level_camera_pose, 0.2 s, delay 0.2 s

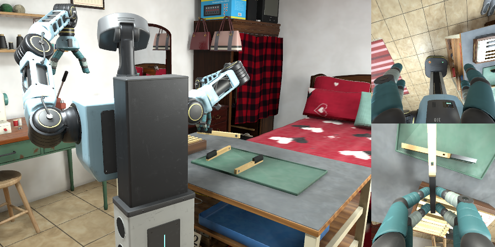R 90 393 1586, 1 100 0, -41 0 -91, 5, tips 19 -11 130, 19 10 130, -19 10 131, -19 -11 130. L -464 91 1314, 0 100 0, 83 0 56, 112, tips 19 66 131, 19 -66 131, -19 -66 131, -19 66 131. Base. Camera 520, 0 23 97, 100 0 0
R522598647501600500459500409005t500500500i500500500m500500500r500500500 L384523578500600500583500556112t500500500i500500500m500500500r500500500 B500500500

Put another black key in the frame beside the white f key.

R509598646500600500493500400000t500510495i500482491m500482491r500517492
